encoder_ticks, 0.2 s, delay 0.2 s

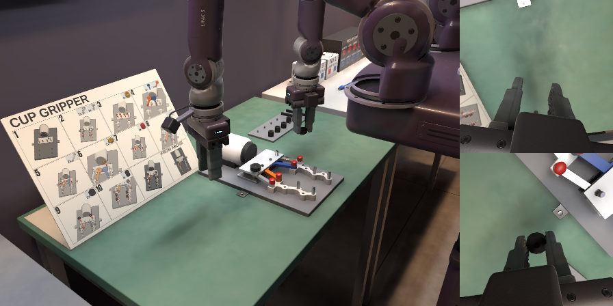R joints -19 40 30 109 -26 1 -100, 350 -89 93, 1 -1 -100, 57 82 0, 26. L joints 18 56 -11 130 -1 6 -130, 374 291 131, 0 0 -100, -92 39 0, 37. Torso joints 920. Base. Camera -127 858 571, 54 -69 -47, -79 -61 -2
1829,2500,2394,3283,1753,2061,912,26,2252,2682,1921,3525,2042,2112,568,37,920,0,0,2048

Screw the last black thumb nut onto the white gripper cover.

1750,2712,1989,3462,1902,2072,741,1,2251,2681,1921,3527,2036,2111,574,37,920,0,0,2048
